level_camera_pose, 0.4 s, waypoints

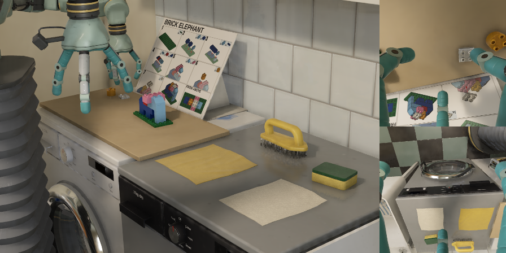R -204 346 1179, 0 100 0, -4 0 100, 142, tips 0 -82 147, 71 41 147, -71 41 147. L -250 558 2093, 2 100 -2, -75 3 66, 83, tips 0 49 146, 43 -25 147, -43 -25 147. Base. Camera 664, -1 34 94, 100 3 0
R449586545500600500496500600142t500500500i500500500m500500500 L438640773502600498425503566083t500500500i500500500m500500500 B500500500

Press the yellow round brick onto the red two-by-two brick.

L424648797500600500415500552083i500501500
